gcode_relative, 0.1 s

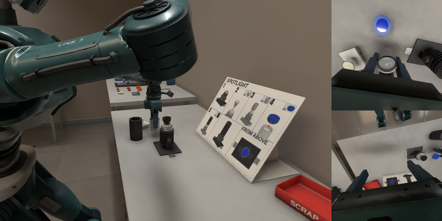R 394 -136 331, 0 0 -100, 0 100 0, 110. L 472 221 57, 0 0 -100, -8 -100 0, 47. Base. Camera 209 -683 419, 32 90 -30, 94 -33 0

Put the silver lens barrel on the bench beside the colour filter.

T2 G91 G1 X-0.4 Y0.2 Z-4.4 A0.0 B0.0 C0.0 S40.8
